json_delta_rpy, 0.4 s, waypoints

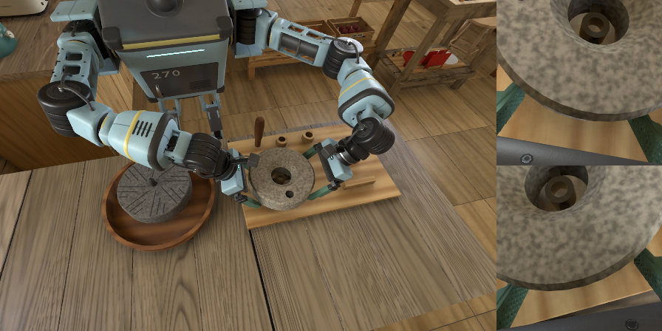R 578 137 44, 7 56 -82, 99 -12 0, 110. L 594 292 47, -7 -58 -81, -99 11 0, 110. Base. Camera 877 26 634, -52 16 -84, 26 97 3

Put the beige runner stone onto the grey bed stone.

{"right": {"position": {"x": -1.5, "y": 8.9, "z": 25.1}, "rotation": {"roll": 1.9, "pitch": -0.6, "yaw": -0.4}}, "left": {"position": {"x": -2.2, "y": -11.3, "z": 24.0}, "rotation": {"roll": -1.6, "pitch": -0.2, "yaw": -0.5}}, "base": {"forward": 0.0, "left": 0.1, "turn_left": 0.0}}
